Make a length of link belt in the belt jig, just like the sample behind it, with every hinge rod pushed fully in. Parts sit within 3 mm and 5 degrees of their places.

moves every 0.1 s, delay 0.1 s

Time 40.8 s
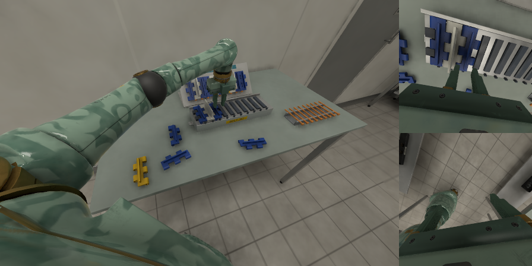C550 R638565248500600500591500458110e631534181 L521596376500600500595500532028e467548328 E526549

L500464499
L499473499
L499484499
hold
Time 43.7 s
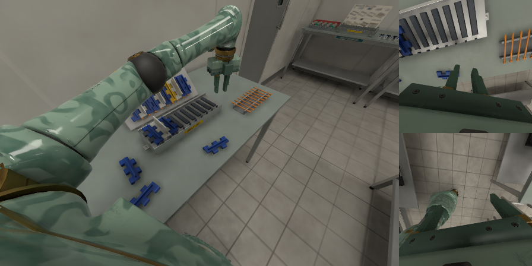C550 R638565248500600500591500458110e631534181 L521579376500600500595500532028e468539328 E526549

L498511480500475500500
L498515473500468500500
L498516470499464500500
L498517468499462500500
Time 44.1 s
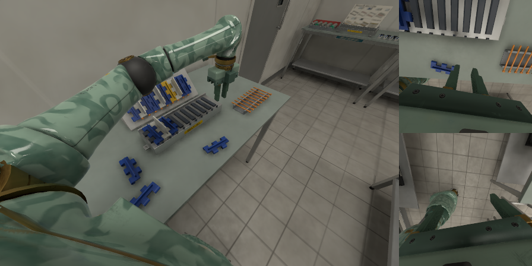C550 R638565248500600500591500458110e631534181 L520584367500600501576499565028e461541330 E526549

L498518469499462500500
L498519469499462500500
L497520468499462500500
L498521468499462500500
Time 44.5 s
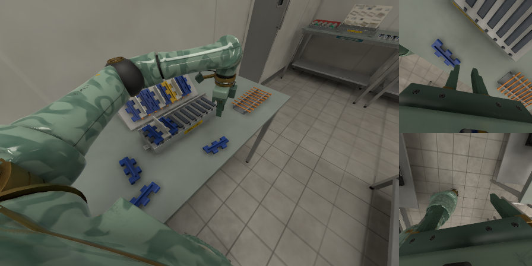C550 R638565248500600500591500458110e631534181 L520593354500600501528499596028e452543331 E526549

L498522468498462500500
L498523469498462500500
L498523470499463500500
L498521475500470500500
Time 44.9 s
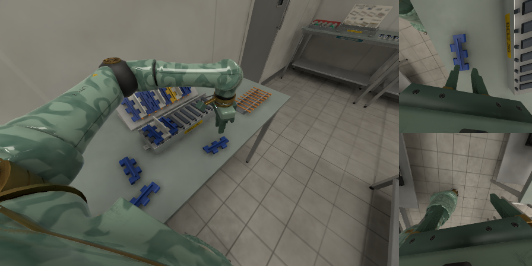C550 R638565248500600500591500458110e631534181 L519603340500600501470499596028e448543331 E526549

L499518481499478499500
L499510489499488499500
L499503496499496500500
hold
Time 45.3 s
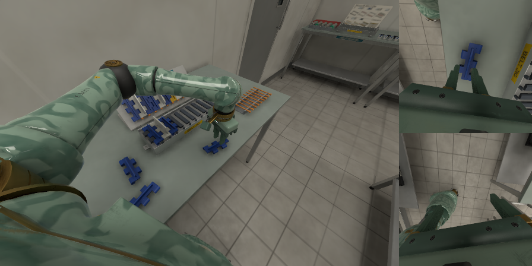C550 R638565248500600500591500458110e631534181 L519609333500600500445500584028e448545331 E526549

hold
L500506503
L499514506
L499518506
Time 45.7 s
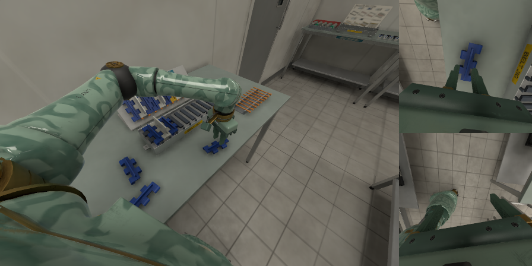C550 R638565249500600500591500458110e631534181 L519611334500600500445500583028e448545331 E526549

L500519505
L500517503
L500514501
L500508500
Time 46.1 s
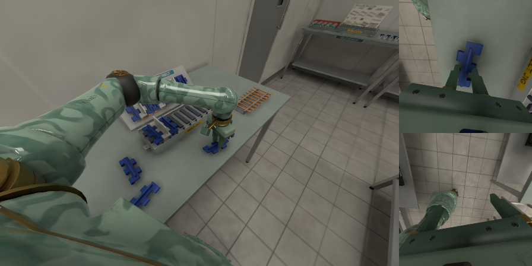C550 R638565248500600500591500458110e631534181 L519619336500600500445500584028e448550330 E526549

hold
hold
L499499500501500500472
hold
hold
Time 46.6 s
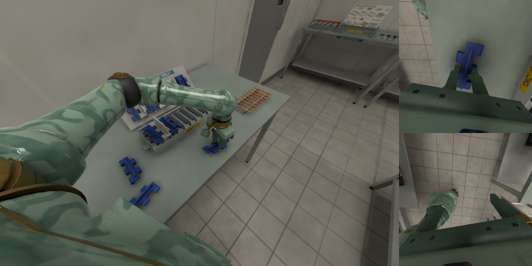C550 R638565248500600500591500458110e631534181 L519621336500600500445500584017e448552330 E526549

hold
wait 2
L500488499
L499475500500499500500
L491464505500491500500
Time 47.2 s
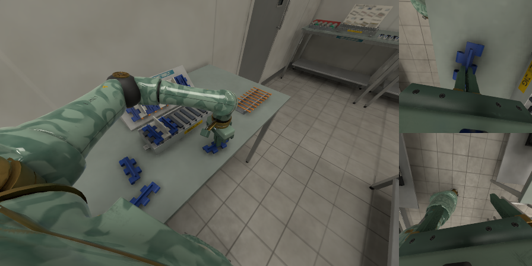C550 R638565248500600500591500458110e631534181 L519619336500600501445500584004e448551330 E526549

L482457509499482500500
L472458515499473500500
L465462519499465500500
L463469520499462501500
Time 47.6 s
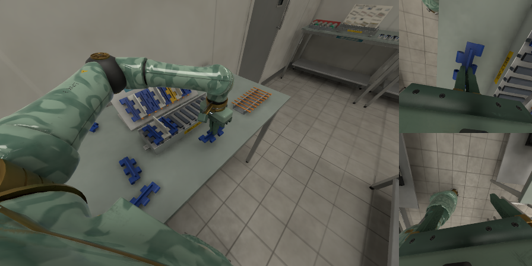C550 R638565248500600500591500458110e631534181 L512602340501600501426500567004e440539331 E526549

L463475520499462501500
L463481521500461501500
L462487521500461500500
L462492522500462500500
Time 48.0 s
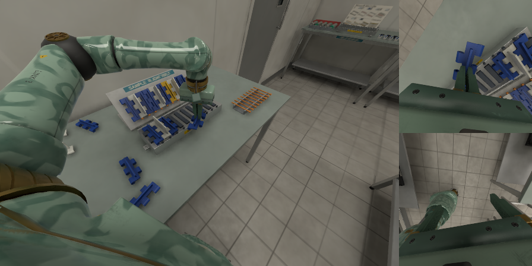C550 R638565248500600500591500458110e631534181 L496590349500600500401500515004e427530328 E526549

L463498521500463500500
L463504521500462500500
L465510520500463500500
L471519516500469500500
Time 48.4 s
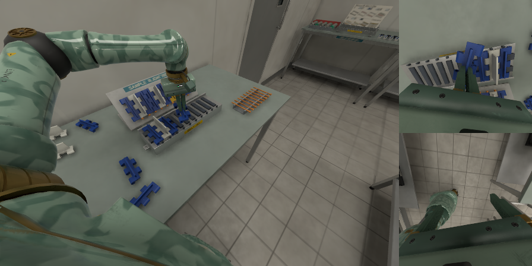C550 R638565248500600500591500458110e631534181 L479589358501600500409501458004e415528324 E526549

L479526512500478501500
L489527506500489500500
L497523502
L500513500
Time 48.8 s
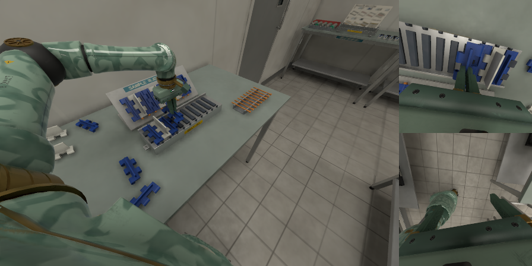C550 R638565248500600500591500458110e631534181 L470600363500600500429500430004e411532322 E526549

L500504499
L500500499500500500500
hold
hold
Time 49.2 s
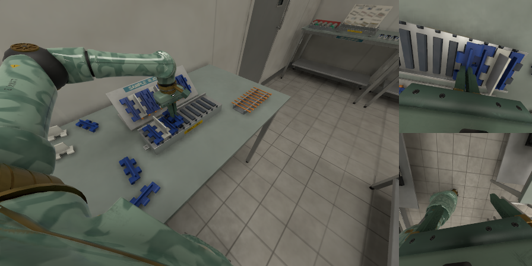C550 R638565248500600500591500458110e631534181 L469603363500600500429500430004e411534323 E526549

L501502500
L501505501
L501506501
L501505500
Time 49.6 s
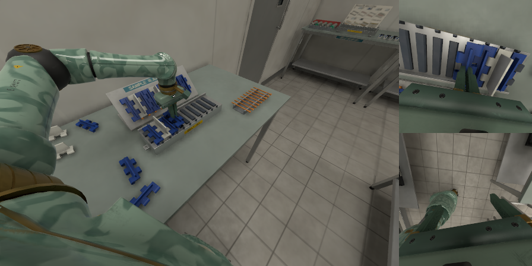C550 R638565248500600500591500458110e631534181 L470605363500600500429500430004e412534323 E526549

hold
L500500499
hold
hold
L499503500500499500500
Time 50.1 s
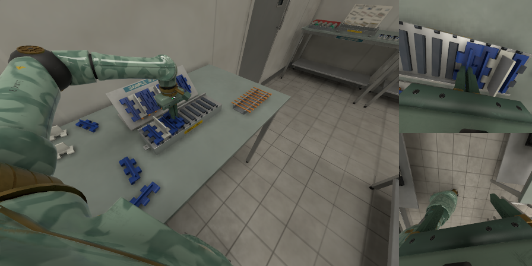C550 R638565248500600500591500458110e631534181 L470606363500600500429500430004e412535323 E526549

L499506500
L499507500
L499507499
L500504499
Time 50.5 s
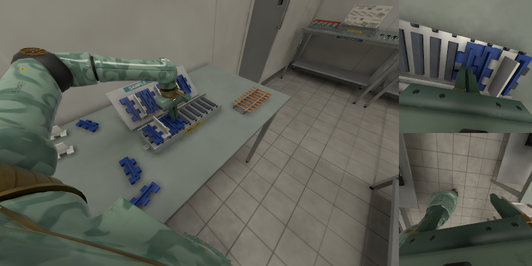C550 R638565248500600500591500458110e631534181 L470609363500600500429500429004e412536323 E526549

hold
hold
L500501500500500499524
hold
hold
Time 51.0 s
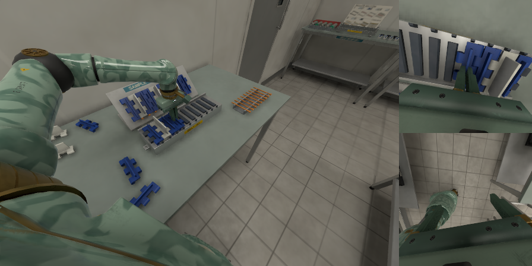C550 R638565249500600500591500458110e631534181 L470609363500600501429500429004e412536323 E526549

hold
hold
hold
L499488499
L497476498500501500500
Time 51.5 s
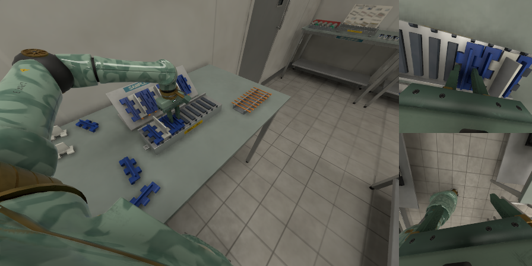C550 R638565248500600500591500458110e631534181 L470610363500600501429501429028e412536323 E526549

L485468495500506500500
L470466490500511501500
L457471486500517501500
L449479483500521500500
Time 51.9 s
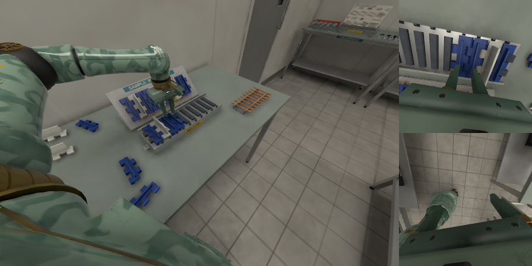C550 R638565248500600500591500458110e631534181 L463597361500600501424501436028e405532319 E526549

L444488481499522500500
L443495481499523501500
L442499481500523501500
L443502481500523501500
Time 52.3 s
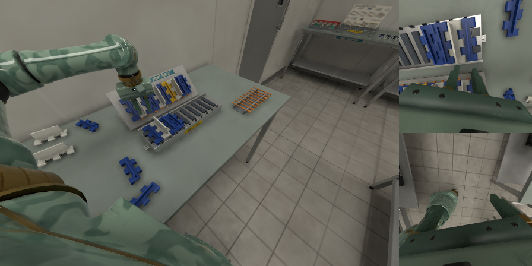C550 R638565248500600500591500458110e631534181 L440591353501600501407501464028e387536304 E526549

L443503481500523501500
L442504481499523502500
L443505481499523502500e483516459
L443506481500523501500e486519459
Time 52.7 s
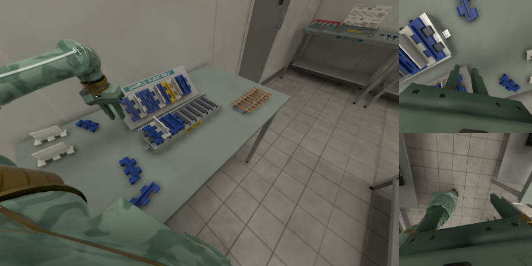C550 R638565248500600500591500458110e631534181 L416592344501600501400501498028e375542284 E526549

L443506481500523501500e489521459
L443507481500523501500e493518464
L442508481500523501500e496518467
L442507481500522501500e499519472
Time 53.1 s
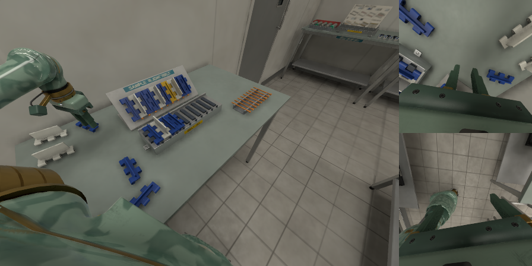C550 R638565248500600500591500458110e631534181 L392595336501600501405501532028e370551267 E526549

L442508481500523502500e502522478
L442509481500523502500e503520482
L445509481500522502500e504519488
L449509483500520501500e505519495
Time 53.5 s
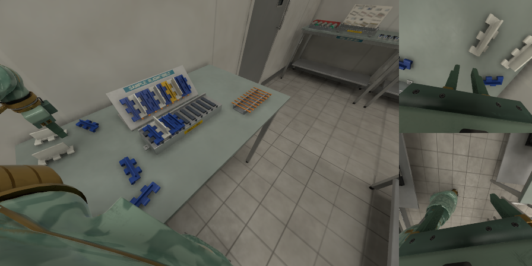C550 R638565249500600500591500458110e631534181 L367598327501600501422500563028e371560257 E526549

L462511487500515501500
L477512491499509502500
L489507496499504502500
L496502499500501501500
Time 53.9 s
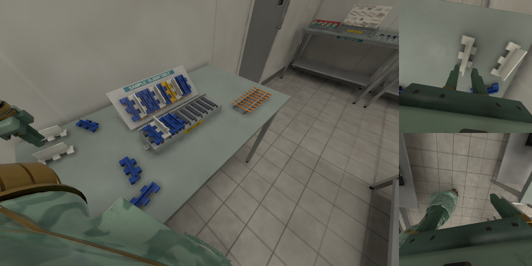C550 R638565248500600500591500458110e632534181 L351603321501600500438500579028e373566255 E526549

hold
hold
L500507499
L500515499
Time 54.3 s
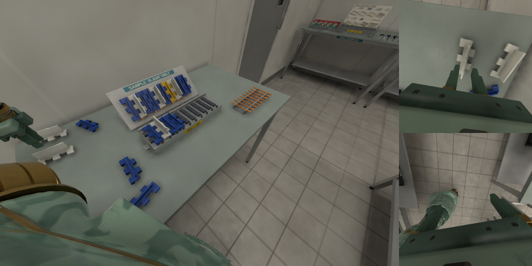C550 R638565248500600500591500458110e631534181 L350604321500600500439500579028e373567255 E526549

L500518499e506514500
L500518499e507516500
L500517499
L500514500
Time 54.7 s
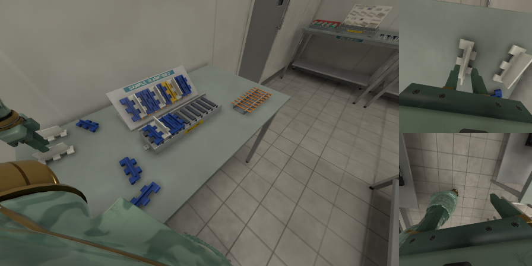C550 R638565249500600500591500458110e631534181 L350611320500600500439500579028e375572255 E526549

L500508500
hold
hold
hold
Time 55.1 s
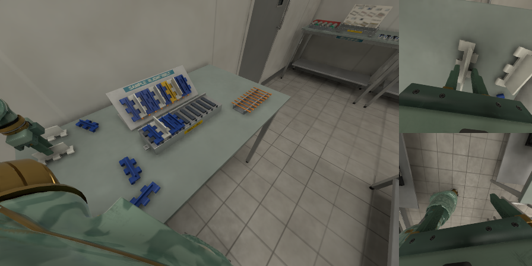C550 R638565249500600500591500458110e631534181 L350615320500600500439500579028e376574255 E526549

L500499499500500500472
hold
hold
hold
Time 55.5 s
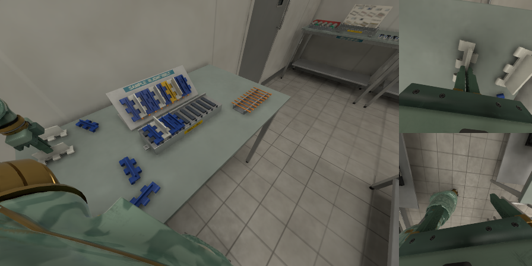C550 R638565249500600500591500458110e631534181 L350615320500600500439500579004e376574255 E526549

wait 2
L500488500
L504476501500501500500
L519472507500506500500e493483501
L536474513500511500500e494484506
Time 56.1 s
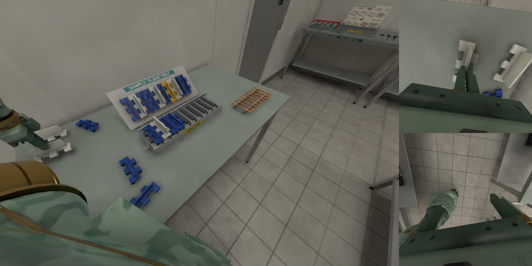C550 R638565248500600500591500458110e632534181 L351610320500600500440500580004e375571254 E526549

L546476517500515500500e494482510
L551477519499517499500e495482516
L553479519499517499500
L554479519500517499500
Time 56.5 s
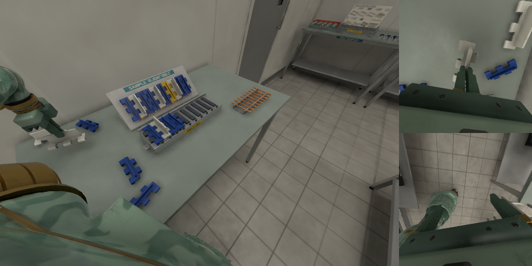C550 R638565249500600500591500458110e631534181 L372598329499600500460500592004e372564258 E526549

L554479519500518499500
L554479520500518499500e503480534
L554480520500518499500e506479537
L554480520500517500500e508476537
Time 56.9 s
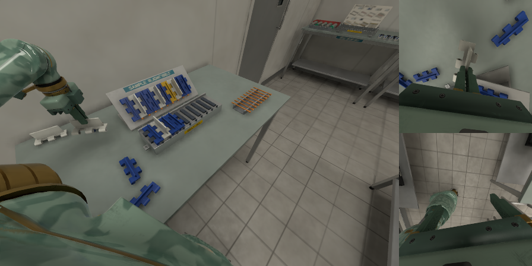C550 R638565249500600500591500458110e631534181 L395589338500600500486500599004e372554271 E526549

L555481519500517500500
L554483520500518499500
L554488520500518499500
L555493520501518499500
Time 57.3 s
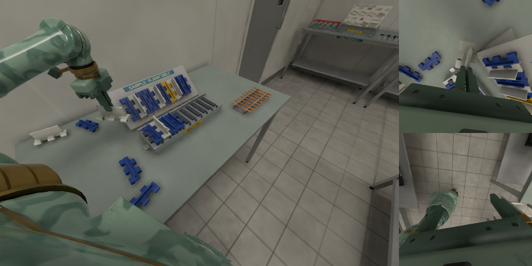C550 R638565248500600500591500458110e631534181 L418581347499600499513501599004e377542288 E526549

L557498521501518499500
L557501521501518499500e535474538
L556502521501518499500e537478535
L556503521501518499500e542483534
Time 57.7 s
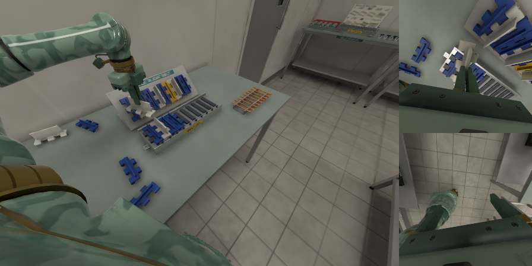C550 R638565249500600500591500458110e631534181 L443581357499600500539501592004e389530305 E526549

L556508521501518499500e545489532
L555512521501518499500
L549519519501516499500
L543526516501514499500
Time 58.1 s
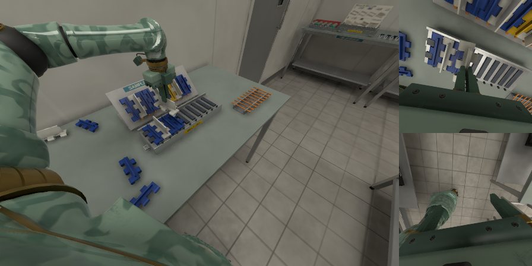C550 R638565248500600500591500458110e631534181 L467586366500600499562501578004e408525320 E526549

L527527510501509499500
L512524505
L502514502501501499500
hold
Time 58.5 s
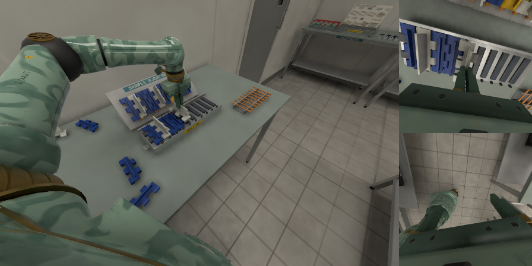C550 R638565248500600500591500458110e631534181 L476596370500600499570501571004e420530326 E526549

hold
L500499500
L500500500
L500503501
L500506501500501500500
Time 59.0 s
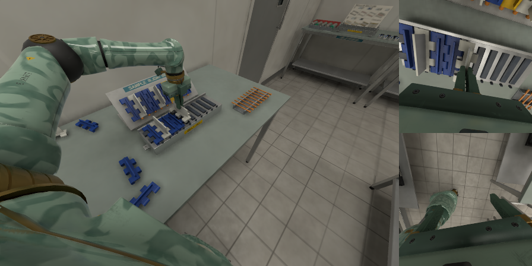C550 R638565248500600500591500458110e631534181 L476597370500600500570500571004e420531326 E526549

L500506500
L500505500
L499503500
hold
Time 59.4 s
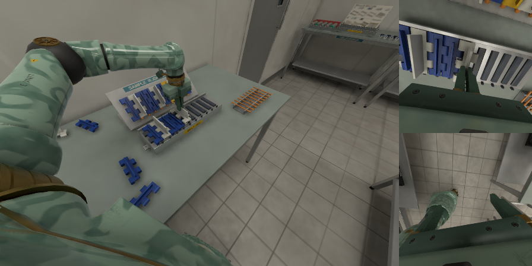C550 R638565248500600500591500458110e631534181 L476600371500600500571500570004e421532326 E526549

hold
L500499499
hold
L500502499
L500506498500499500500
L500507498
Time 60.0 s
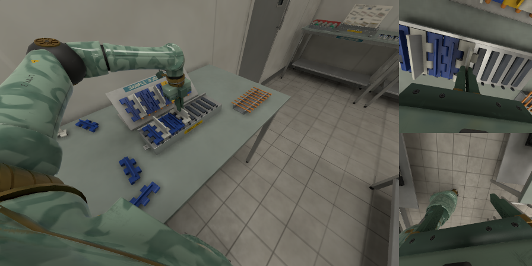C550 R638565248500600500591500458110e631534181 L476601370500600500571500570004e421532326 E526549

L500506499
L500504499
L500502499
hold
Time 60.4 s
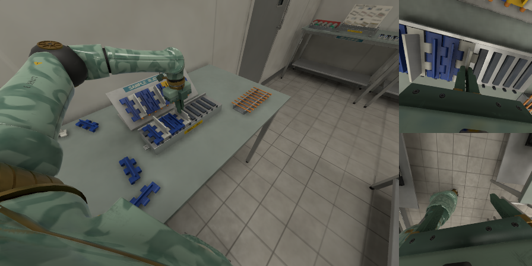C550 R638565248500600500591500458110e631534181 L476603370500600500570500571004e421534327 E526549

hold
L500502499501500500524
hold
hold
hold
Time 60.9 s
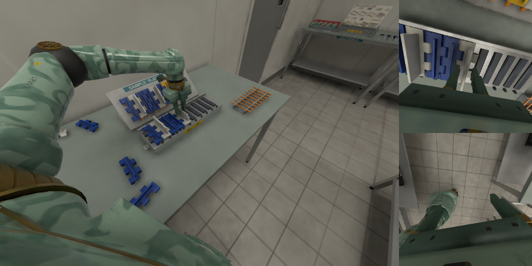C550 R638565248500600500591500458110e631534181 L476604370500600501570499571028e420534326 E526549

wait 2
L500488500
L497477500
L482471499500499501500
L466472498500497501500e475485488
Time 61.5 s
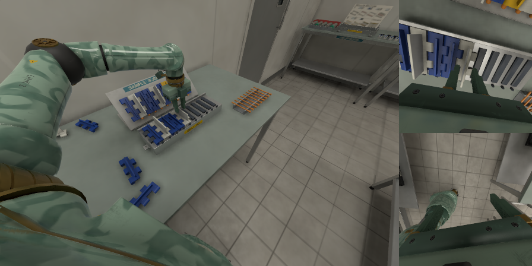C550 R638565248500600500591500458110e631534181 L476600370501600501570499571028e420532326 E526549

L453476498500495500500
L446482499499495500500
L443485498499495500500
L443485498500494501500
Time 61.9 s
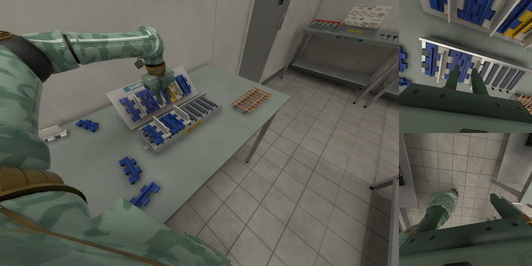C550 R638565248500600500591500458110e631534181 L458589369501600501566499575028e406528319 E526549

L442485498500494501500
L441486499499494500500
L441489499499494500500
L442493498500494501500
